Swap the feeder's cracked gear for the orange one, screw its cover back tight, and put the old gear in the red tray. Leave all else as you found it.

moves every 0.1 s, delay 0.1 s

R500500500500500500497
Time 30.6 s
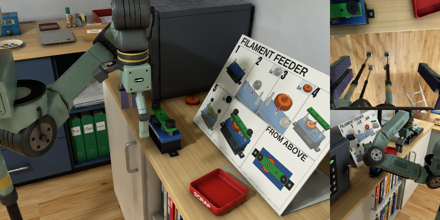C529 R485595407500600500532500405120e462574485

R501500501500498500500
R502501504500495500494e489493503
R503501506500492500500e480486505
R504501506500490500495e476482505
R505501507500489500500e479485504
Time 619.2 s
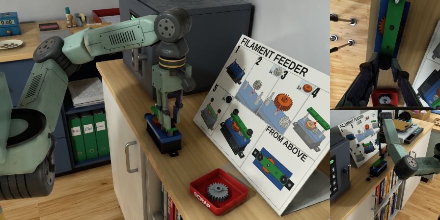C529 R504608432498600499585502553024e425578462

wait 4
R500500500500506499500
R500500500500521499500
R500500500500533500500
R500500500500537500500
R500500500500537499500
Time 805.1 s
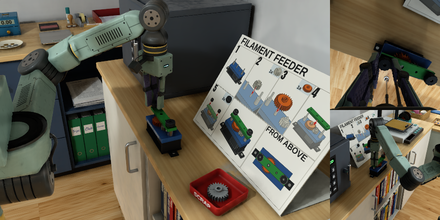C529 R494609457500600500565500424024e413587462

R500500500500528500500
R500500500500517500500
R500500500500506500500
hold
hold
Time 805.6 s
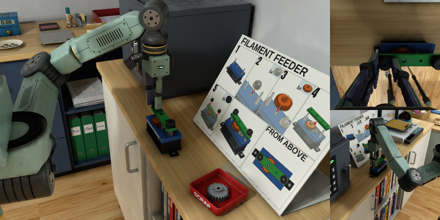C529 R494609457500600500537500407024e414590463

R500500500500500500515
R500500500500500500514
hold
hold
hold
hold
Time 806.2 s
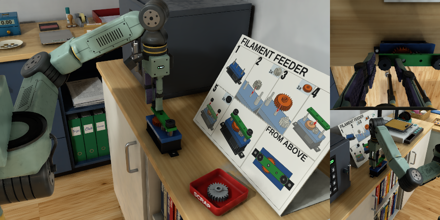C529 R494609457500600500537500407038e414590463

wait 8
R500500500500497500500
R500500500500486500500
R500500500500475500500
R500500500500470500500
R500500500500469500500
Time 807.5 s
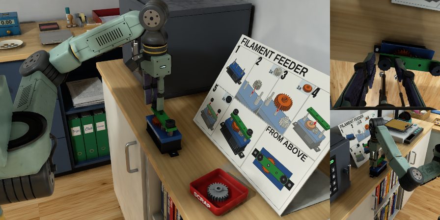C529 R494609457500600500555500417038e413588462

R500500501500469500500
R500500501500469500500
R500500500500469500500
R500500500500469500500
R499500500500472500500
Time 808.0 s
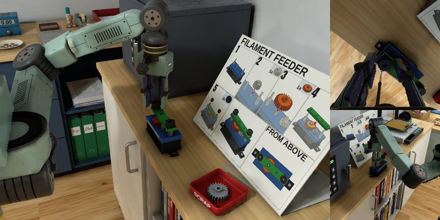C529 R494609457499600500592501461038e411582461

R500500500500483500500
hold
hold
hold
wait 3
R500500500500500500462
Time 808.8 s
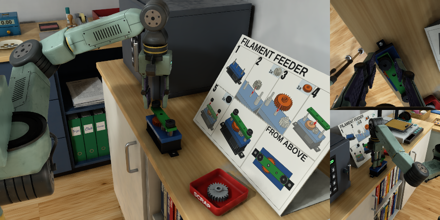C529 R494609457499600500599501486038e410580460

hold
hold
hold
hold
hold
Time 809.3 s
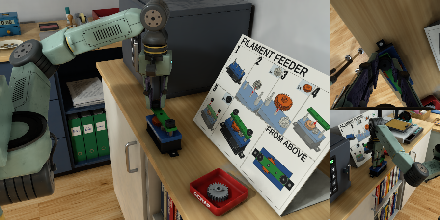C529 R494609457499600500599501486024e410580460

hold
hold
hold
hold
hold
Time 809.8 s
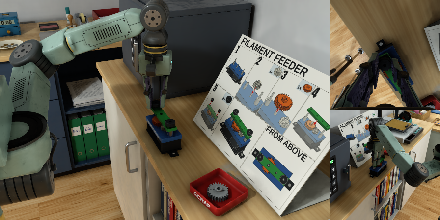C529 R494609457500600500599500486023e410580460

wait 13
R500500500500500500500
hold
hold
R500500500500503500500
R500500500500514500500
R500500499500525500500
R500500499500530500500
R500500499500531500500
